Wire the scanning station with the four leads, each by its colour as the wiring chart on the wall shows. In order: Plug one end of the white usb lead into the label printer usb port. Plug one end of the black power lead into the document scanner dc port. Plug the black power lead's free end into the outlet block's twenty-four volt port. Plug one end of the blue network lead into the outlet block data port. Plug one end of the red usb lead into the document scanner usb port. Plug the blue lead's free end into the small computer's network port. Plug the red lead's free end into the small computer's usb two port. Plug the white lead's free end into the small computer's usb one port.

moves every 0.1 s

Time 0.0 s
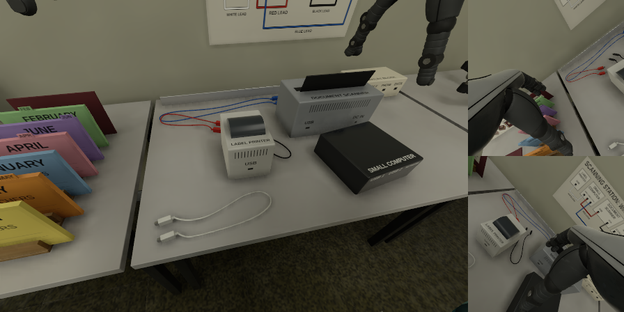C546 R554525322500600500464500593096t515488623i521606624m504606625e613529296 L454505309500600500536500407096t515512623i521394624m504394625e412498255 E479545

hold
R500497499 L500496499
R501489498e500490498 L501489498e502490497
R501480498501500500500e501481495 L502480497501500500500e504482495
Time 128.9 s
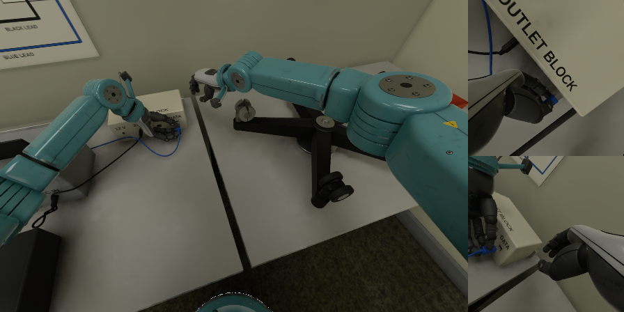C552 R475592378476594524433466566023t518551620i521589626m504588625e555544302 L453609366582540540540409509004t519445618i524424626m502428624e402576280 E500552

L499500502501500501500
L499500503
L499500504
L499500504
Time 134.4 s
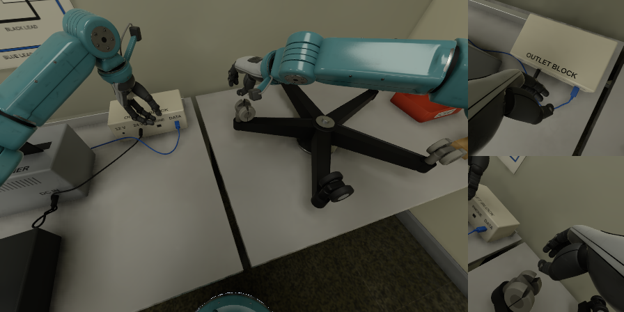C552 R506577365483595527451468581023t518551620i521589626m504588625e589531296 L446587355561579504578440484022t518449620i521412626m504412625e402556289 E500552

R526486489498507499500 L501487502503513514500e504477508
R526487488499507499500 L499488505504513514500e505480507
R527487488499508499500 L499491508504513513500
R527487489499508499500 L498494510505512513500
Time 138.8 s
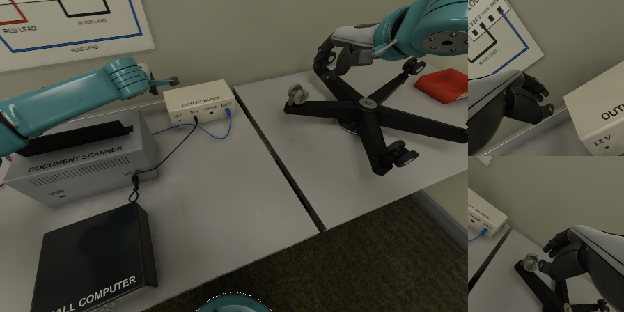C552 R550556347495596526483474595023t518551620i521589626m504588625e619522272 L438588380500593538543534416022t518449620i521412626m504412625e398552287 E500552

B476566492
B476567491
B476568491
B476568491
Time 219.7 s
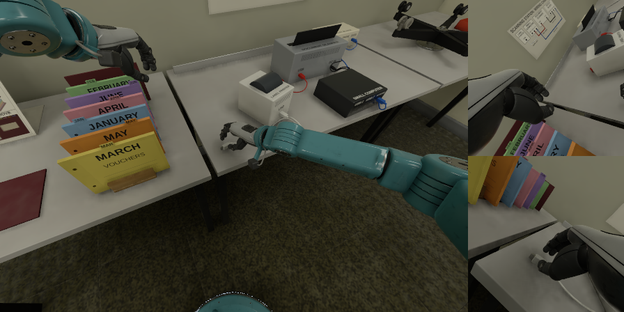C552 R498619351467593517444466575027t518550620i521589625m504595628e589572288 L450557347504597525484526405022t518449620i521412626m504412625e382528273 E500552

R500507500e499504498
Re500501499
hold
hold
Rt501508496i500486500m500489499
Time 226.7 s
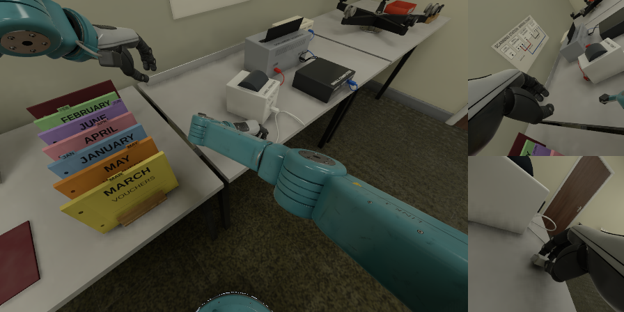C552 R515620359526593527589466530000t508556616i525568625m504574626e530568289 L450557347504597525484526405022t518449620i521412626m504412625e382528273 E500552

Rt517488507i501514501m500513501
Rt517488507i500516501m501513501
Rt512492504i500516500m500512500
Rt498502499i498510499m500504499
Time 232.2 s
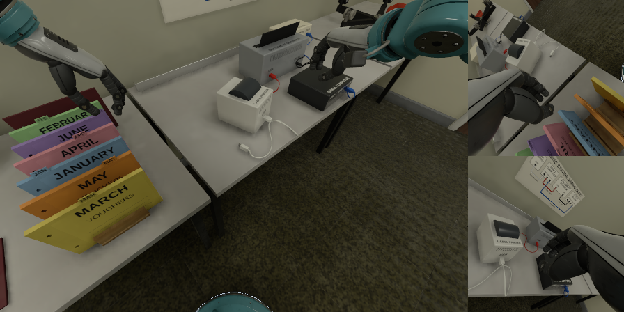C552 R549557347495596526483473595022t516551619i521589625m505588626e618531275 L430560324477596484421472445022t518449620i521412626m504412625e378527268 E500552

B541467505
B545464505
B548462506
B551460506
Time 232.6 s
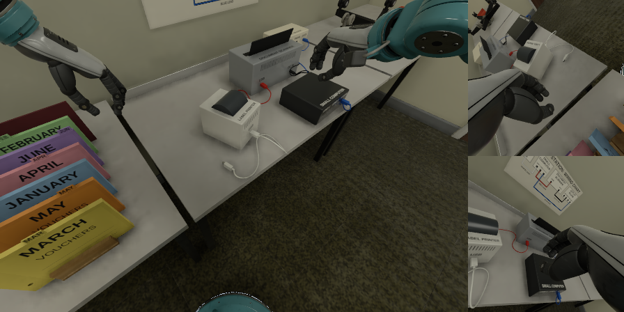C552 R549557347495596526483473595022t516551619i521589625m505588626e618531275 L430560324477596484421472445022t518449620i521412626m504412625e377527268 E500552

B553458506
B554456506
B555456506
B555456507
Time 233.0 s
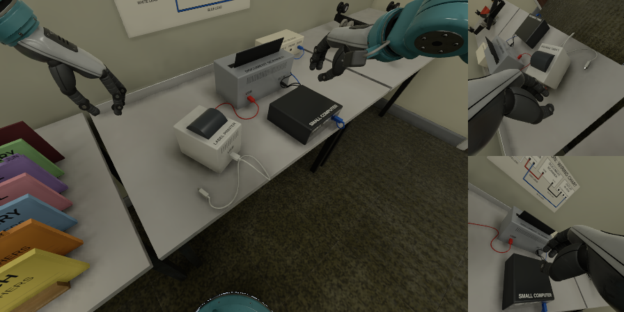C552 R549557347495596526483474595022t516551619i521589625m505588626e618531275 L430560324477596484421472445022t518449620i521412626m504412625e377527268 E500552

B555456507
B554457506
B552458506
B550460506
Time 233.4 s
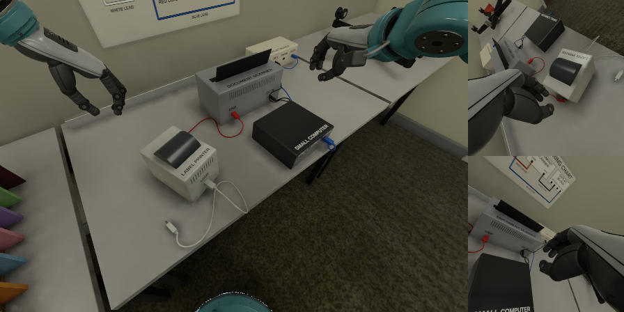C552 R549557347495596526483474595022t516551619i521589625m505588626e618531275 L430560324477596484421472445022t518449620i521412626m504412625e377527267 E500552

B547462505
B544465505
B540468505
B535472504
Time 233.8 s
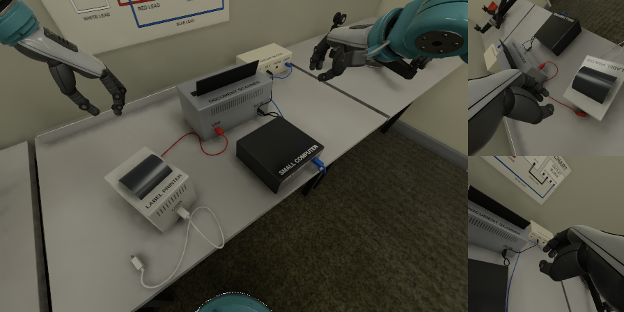C552 R549557347495596526483474595022t516551619i521589625m505588626e618531275 L430560324477596484421472445022t518449620i521412626m504412625e377527267 E500552

B531475503
R500499499 B526479503
B521483503
B515488502
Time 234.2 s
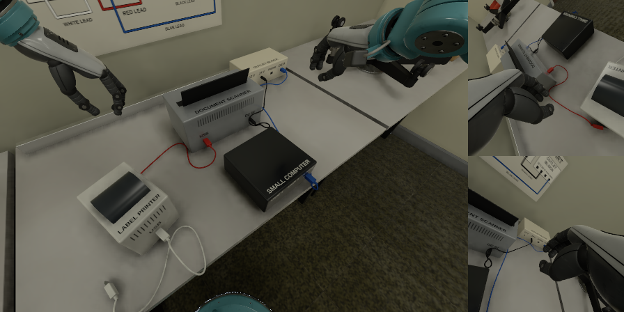C552 R549557347495596526483474595022t516551619i521589625m505588626e618531275 L430560324477596484421472445022t518449620i521412626m504412625e377527267 E500552

B509493501
hold
hold
hold
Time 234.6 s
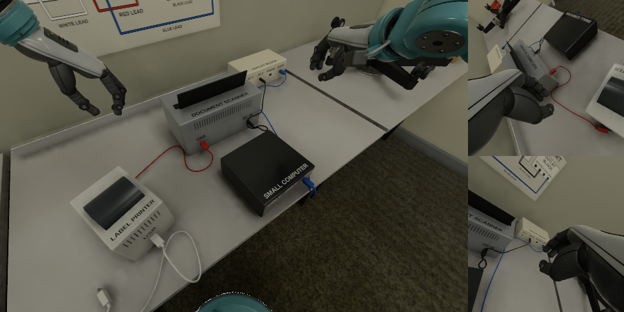C552 R549557347495596526483474595022t516551619i521589625m505588626e618531275 L430560324477596484421472445022t518449620i521412626m504412625e378527268 E500552

hold
hold
L498509500
L497519499500499500500
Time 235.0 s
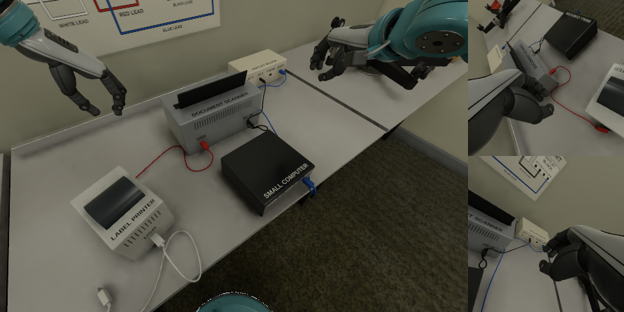C552 R549557347495596526483473595022t516551619i521589625m505588626e618531275 L430562324477596484421472445022t518449620i521412626m504412625e377528267 E500552

L497529500
L499536500
L500543500
L500546500
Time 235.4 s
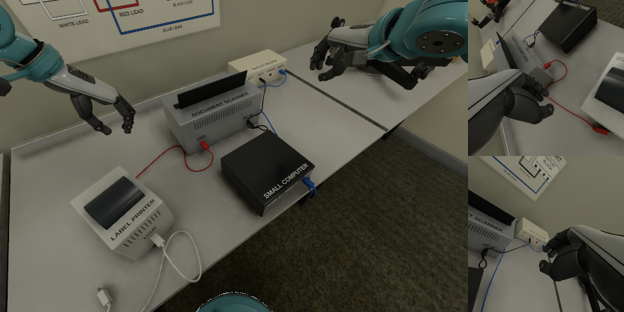C552 R549557347495596526483474595022t516551619i521589625m505588626e618531275 L429576324477596484422472444022t518449620i521412626m504412625e376533266 E500552

L500545500
L500542500e498511497
L500538500e499509498
L500533500e500509500
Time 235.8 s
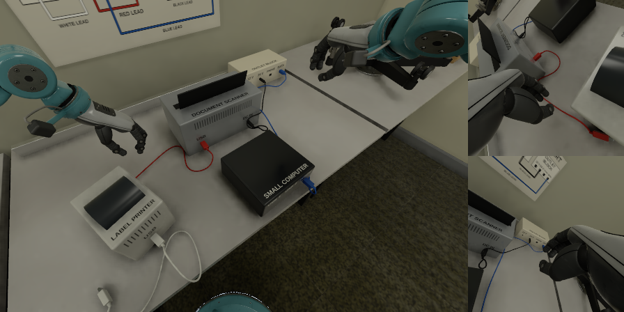C552 R549557347495596526483473595022t516551619i521589625m505588626e618531275 L429593324477596484422472444022t518449620i521412626m504412625e375539265 E500552

L501528500e501508501
L501522500
L500512500
hold
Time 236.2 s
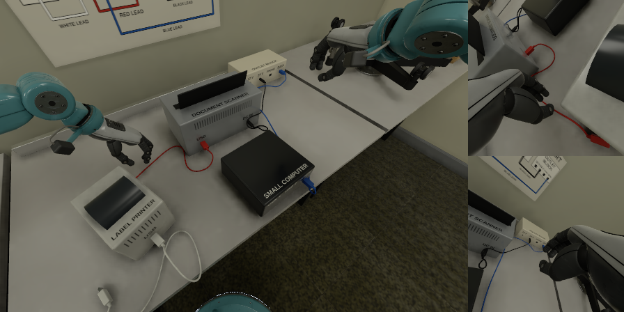C552 R549557347495596526483473595022t516551619i521589625m505588626e618531275 L430604324477596484422472444022t518449620i521412626m504412625e375542265 E500552

hold
hold
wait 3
L499500500
hold
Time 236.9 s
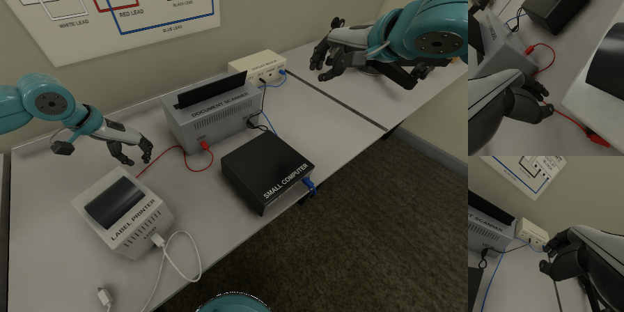C552 R549557347495596526483474595022t516551619i521589625m505588626e618531275 L429604324477596484422472444022t518449620i521412626m504412625e375542265 E500552

hold
hold
L500511500
L501522500
L501526500
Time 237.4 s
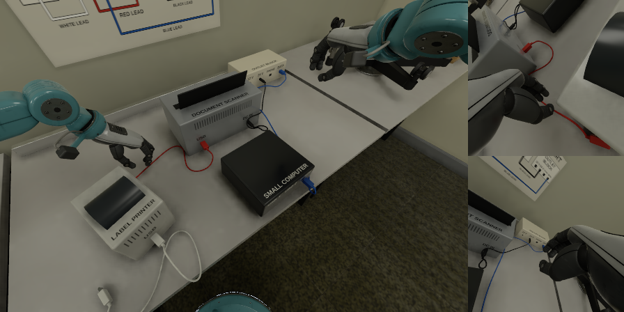C552 R549557347495596526483473595022t516551619i521589625m505588626e618531275 L429609324477596484422472444022t518449620i521412626m504412625e376543266 E500552

L501524500
L500520499
L499515500
L496508503
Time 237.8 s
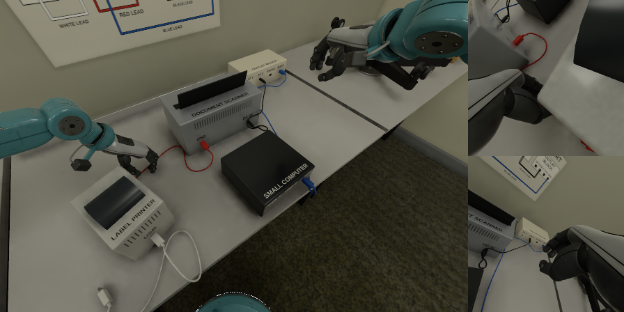C552 R549557347495596526483474595022t516551619i521589625m505588626e618531275 L429617324477596484422472444022t518449620i521412626m504412625e377547266 E500552

L492502506
L486502510500500500500i500499499
L481502513
L478502515i499498498
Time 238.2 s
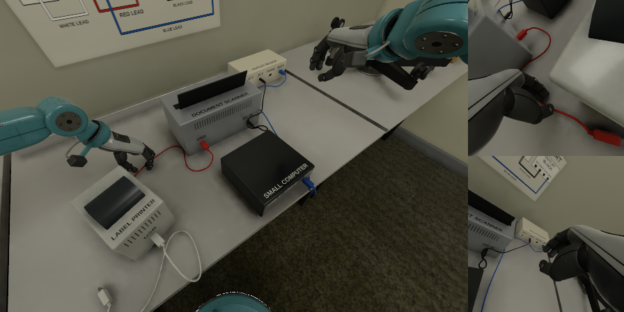C552 R549557347495596526483473595022t516551619i521589625m505588626e618531275 L426617327478596485421473444022t518449620i521412625m504412625e377547266 E500552

L476502516
L474501517i498499500
L473501517i499500501
L473501517i500504502
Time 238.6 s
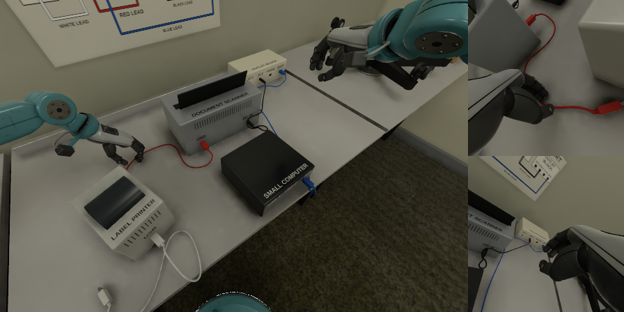C552 R549557347495596526483473595022t516551619i521589625m505588626e618531275 L415618335478596485421473444023t518449620i520411624m504412625e377548268 E500552

L473501516i501506502e505499509
L473501516i501507502
L473501515i501504502
L476501513i501499500
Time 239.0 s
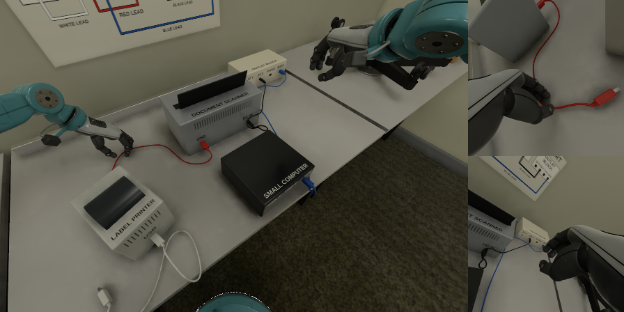C552 R549557347495596526483473595022t516551619i521589625m505588626e618531275 L404617341478596484421473444019t518449620i522417627m504412625e379548270 E500552

L478502512i500494499
L482502510i499493498
L486502507i497493497
Li496493497
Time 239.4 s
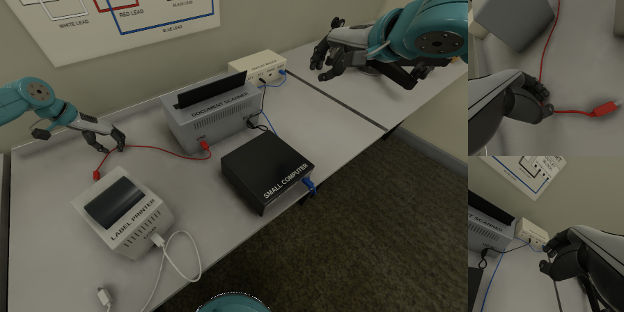C552 R549557347495596526483473595022t516551619i521589625m505588626e618531275 L396617346478596485421473444022t518449620i522412625m504412625e382549273 E500552

L497501501i496494497
Li498497499
Li501502502
L499500499i502505503
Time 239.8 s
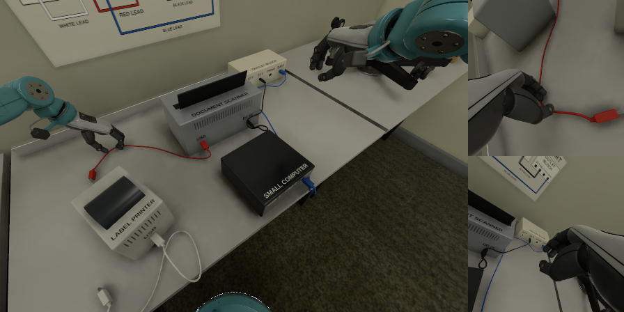C552 R549557347495596526483473595022t516551619i521589625m505588626e618531275 L396617346478596485421473444025t518449620i518407623m505412625e382549273 E500552

L498492496i503506503
L497483492499500500500i504510502
L495478487501502495500i502505501
L493481482504504490500i500500499
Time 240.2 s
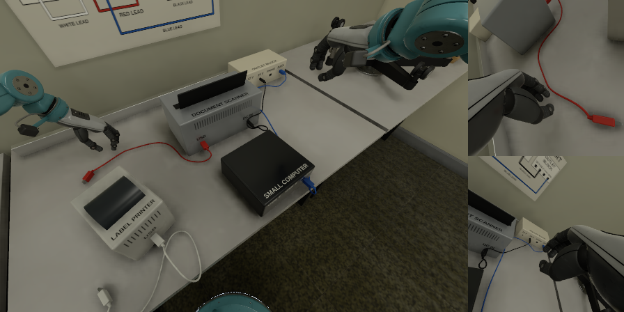C552 R549557347495596526483473595022t516551619i521589625m505588626e618531275 L395612343480597485420475445020t518449620i522415626m504412625e379547269 E500552

L493486482505505486500i499497499
L493491485505505484500
L494494487505506482500
L493495488504506482500
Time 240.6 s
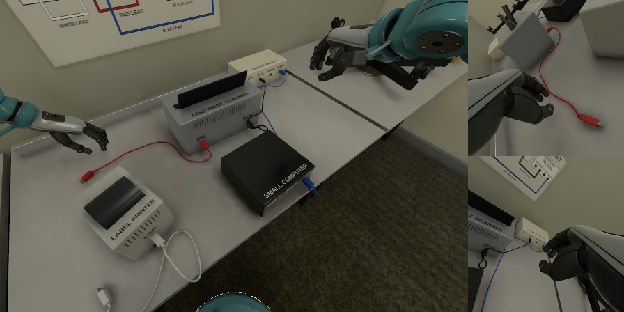C552 R549557347495596526483473595022t516551619i521589625m505588626e618531275 L393607336502600494413498451022t518449620i521413625m504412625e373547260 E500552

L493496487504506482500
L493497486503506482500
L493498485503506482500
L493500484502506483500e503506501
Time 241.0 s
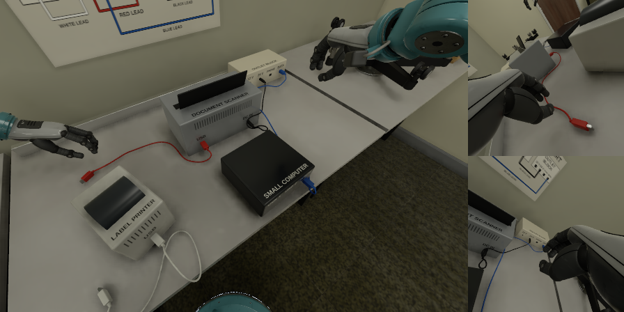C552 R549557347495596526483473595022t516551619i521589625m505588626e618531275 L391605331524597498412521458022t518449620i521413625m504412625e373551259 E500552

L493505482501504489500
L494508483501502495500
L496507489500501498500
hold
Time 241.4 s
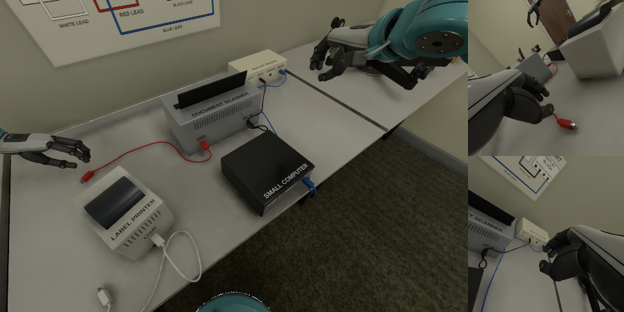C552 R549557347495596526483473595022t516551619i521589625m505588626e618531275 L389607324538593499414535463022t518449620i521412625m504412625e372552257 E500552

hold
hold
L499505501500506503500
L498510502501512506500
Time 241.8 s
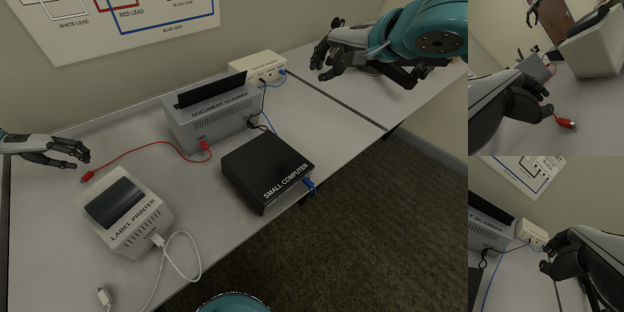C552 R549557347495596526483473595022t516551619i521589625m505588626e618531275 L388608324537593498413534464022t518449620i521412625m504412625e373553259 E500552

L498512503501515507500
L499511503501516508500
L500509502502516508500
L500510501502515507500
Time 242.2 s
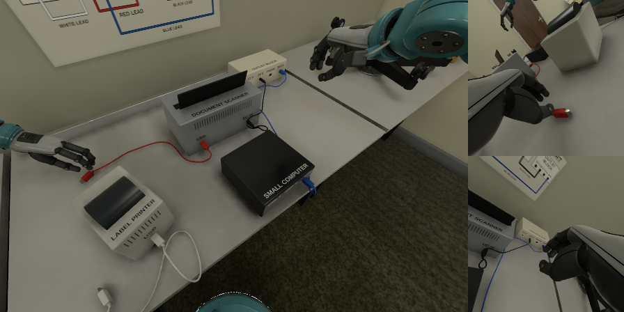C552 R549557347495596526483474595022t516551619i521589625m505588626e618531275 L387613325525597492404524488022t518449620i521412625m504412625e380555268 E500552

L499513501502513506500
L500516501501511505500
L500515501501506503500
L500512500
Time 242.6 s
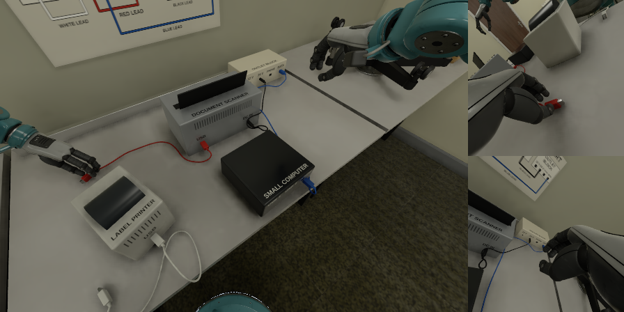C552 R549557347495596526483474595022t516551619i521589625m505588626e618531275 L387619325517598491402518503022t518449620i521412625m504412625e386557275 E500552

L499507500500500501500
L500503500
hold
hold
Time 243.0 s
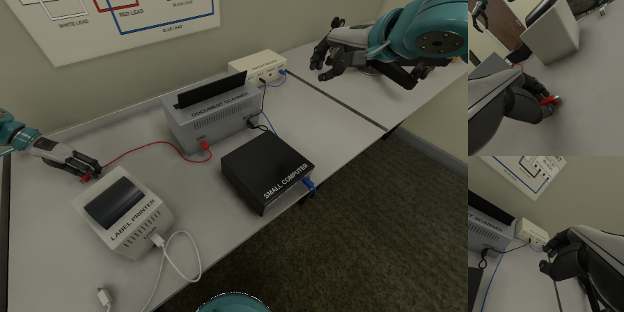C552 R549557347495596526483474595022t516551619i521589625m505588626e618531275 L387621325517598491402517504022t518449620i521412625m504412625e387558276 E500552

Lt501493496i500507500m500508500
Li500512501m499510502
Li502512500m499511500
Li501516498m500515496
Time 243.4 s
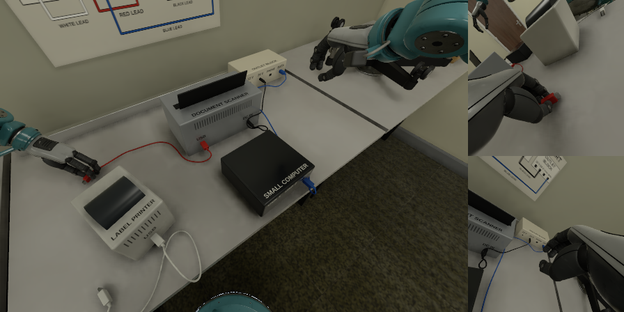C552 R549557347495596526483473595022t516551619i521589625m505588626e618531275 L387621325517598491402517504008t519444617i522421626m504419626e386558276 E500552

Lt501497498i502516497m500515496
Lt501495496i501516497m500515495
Lt501490494i501516497m501514495
Lt500485491i500515496m501514494
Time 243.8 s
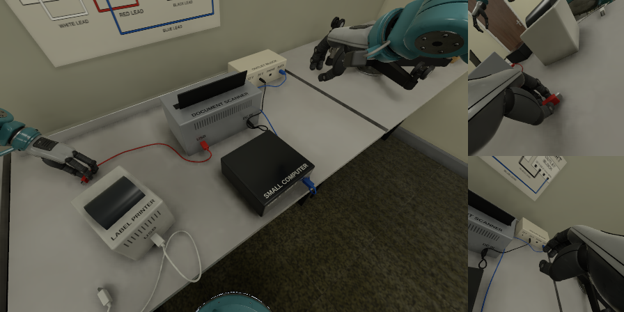C552 R549557347495596526483473595022t516551619i521589625m505588626e618531275 L387621325517598491402517503005t520449619i525428625m503430623e387558276 E500552

Lt499480488m501514494
Lt497477486m501514494
hold
hold
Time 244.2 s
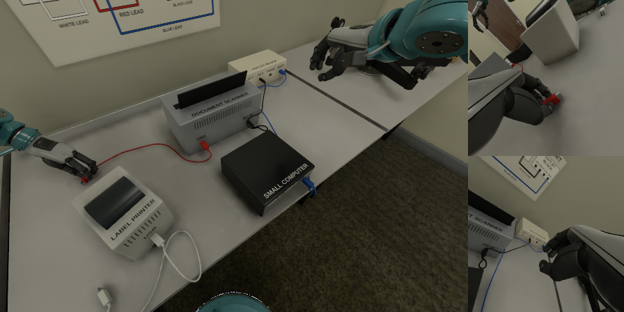C552 R549557347495596526483474595022t516551619i521589625m505588626e618531275 L387621325517598491402517503004t520448619i526428625m504430623e387558276 E500552

Lt500479487
hold
hold
L503493501t499479487
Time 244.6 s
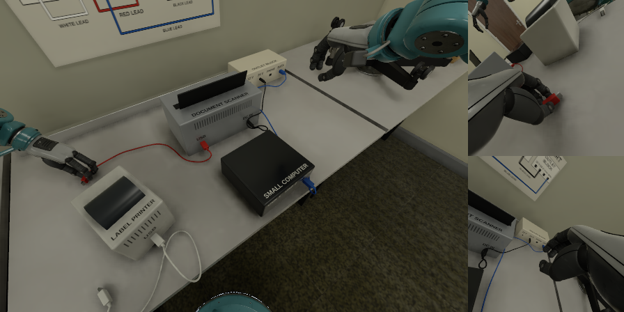C552 R549557347495596526483473595022t516551619i521589625m505588626e618531275 L387621325517598491402517503004t520447619i526428625m504430623e387558276 E500552

L507485501500499500500t498479487
L513478500500495501500t497478486
L520476500500490503500e472481468
L523477500500485504500
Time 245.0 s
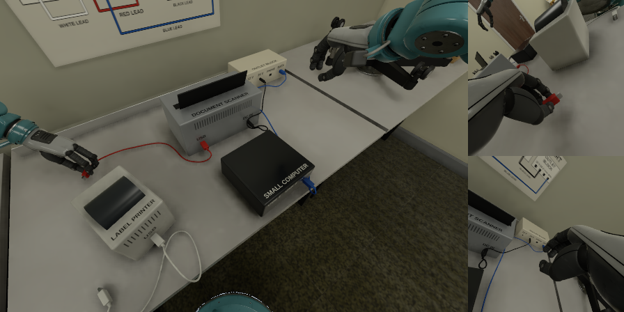C552 R549557347495596526483474595022t516551619i521589625m505588626e618531275 L391614325515598492401515499004t520447619i526427625m504430623e378552267 E500552

L523480500499482505500
L521482500499481504500
L520484500499481504500
L518486500499481504500
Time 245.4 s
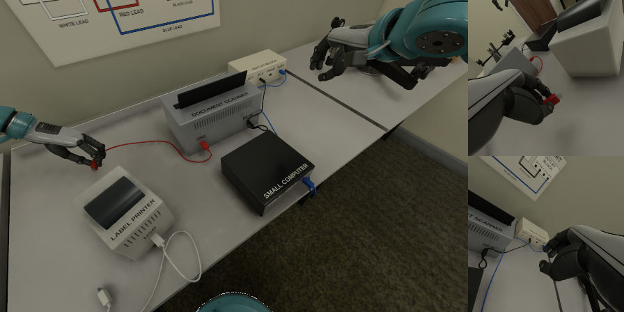C552 R549557347495596526483474595022t516551619i521589625m505588626e618531275 L400606325510599494404508473004t520447619i526427625m504430623e371546255 E500552

L518487501498482505500
L517488501497482504500
L516488500497481504500
L516488500497481504500
